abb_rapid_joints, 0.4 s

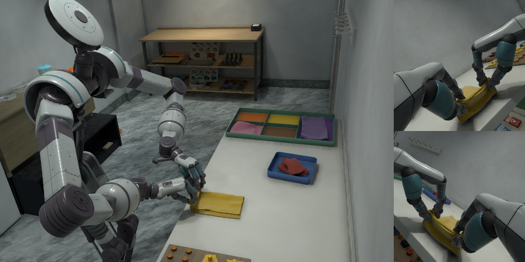R joints 75 58 -117 130 -43 -61 114, 496 -100 62, 50 28 -82, 78 25 57, 2, tips 22 42 154, 30 65 156, 6 63 154. L joints 62 51 -99 127 -37 -50 99, 505 0 60, 45 -36 -82, -73 39 -57, 3, tips 23 -43 155, 30 -67 156, 6 -65 155. Torso joints 531. Base. Camera 842 -1306 1024, -21 87 -45, 98 20 -7
T_ROB_R: MoveAbsJ [74.5,57.8,-117.0,130.2,-43.2,-60.8,114.0], vmax, fine, tool0;
T_ROB_R: g_MoveTo 1.6;
T_ROB_R: Set_thumb [22.2,42.0,154.2];
T_ROB_R: Set_index [30.1,64.7,155.5];
T_ROB_R: Set_middle [5.5,63.3,153.8];
T_ROB_L: MoveAbsJ [61.9,50.6,-99.0,126.6,-37.1,-49.6,99.2], vmax, fine, tool0;
T_ROB_L: g_MoveTo 2.8;
T_ROB_L: Set_thumb [22.8,-42.8,154.8];
T_ROB_L: Set_index [30.4,-67.2,155.5];
T_ROB_L: Set_middle [6.0,-64.8,155.0];
Set_torso [530.8];
Set_base [0.0,0.0,0.0];

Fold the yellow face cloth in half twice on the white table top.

T_ROB_R: MoveAbsJ [85.4,59.3,-116.4,131.4,-19.7,-51.1,109.3], vmax, fine, tool0;
T_ROB_R: g_MoveTo 0.0;
T_ROB_R: Set_thumb [23.2,59.3,149.3];
T_ROB_R: Set_index [29.1,53.2,151.4];
T_ROB_R: Set_middle [6.5,60.5,152.9];
T_ROB_L: MoveAbsJ [73.8,50.1,-100.4,127.0,-11.4,-46.7,93.5], vmax, fine, tool0;
T_ROB_L: g_MoveTo 0.0;
T_ROB_L: Set_thumb [22.5,-61.9,148.9];
T_ROB_L: Set_index [29.7,-55.8,151.3];
T_ROB_L: Set_middle [6.1,-59.0,152.2];
Set_base [-0.1,-0.1,0.0];
